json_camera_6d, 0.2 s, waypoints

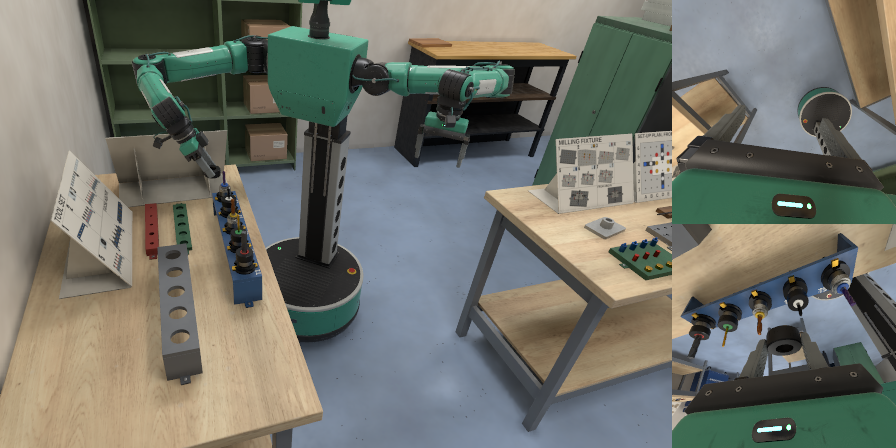R -391 -172 1400, 42 70 58, -17 -57 80, 49. L 294 -191 1290, -9 82 56, -93 -27 25, 110. Base. Camera 960, 9 -83 -56
{"right": {"position": [-0.391, -0.172, 1.400], "rotation": [-0.893, 0.433, 0.121, -0.167, -0.570, 0.805], "gripper": 0.049}, "left": {"position": [0.294, -0.191, 1.290], "rotation": [-0.356, 0.499, -0.790, -0.930, -0.268, 0.250], "gripper": 0.110}, "base": [0.000, 0.000, 0.000]}

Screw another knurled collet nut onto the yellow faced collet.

{"right": {"position": [-0.349, -0.145, 1.383], "rotation": [-0.877, 0.478, 0.054, -0.257, -0.560, 0.787], "gripper": 0.039}, "left": {"position": [0.294, -0.191, 1.290], "rotation": [-0.356, 0.497, -0.791, -0.931, -0.268, 0.250], "gripper": 0.110}, "base": [0.000, 0.000, 0.000]}
